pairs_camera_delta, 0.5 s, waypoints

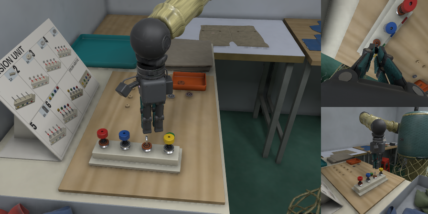R -22 43 777, 0 82 58, -21 -57 80, 11. Base. Camera 1426, 0 -81 -58

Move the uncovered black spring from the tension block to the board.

position x=+90 y=+2 z=-6 rotation rx=+0.0 ry=+0.1 rz=-0.1 grip=-3 | base forward=+0 left=+0 turn_left=+0.0
